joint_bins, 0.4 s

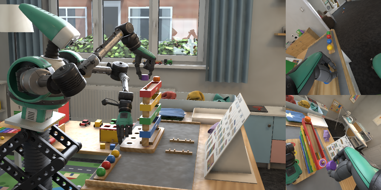R joints 105 40 -60 100 83 -88 24, 523 -95 356, 0 0 -100, 82 57 0, 13, tips 14 26 124, 15 64 125, 7 45 63, -10 43 56, -22 42 51. L joints 96 37 -104 112 86 -35 -9, 406 -51 40, 0 -6 -100, -13 99 -6, 0, tips 15 -36 125, 17 -59 126, 6 -44 74, -10 -41 66, -21 -39 60. Torso joints 189. Base. Camera 731 -1541 549, -15 97 -19, 99 15 1

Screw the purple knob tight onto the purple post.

128 128 128 128 128 128 128 1 128 128 128 128 128 128 128 128 128 128 128 128 128 128 128 125 136 129 129 131 131 129 0 128 128 128 127 129 128 128 128 128 128 128 128 128 128 128 128 128 128 128
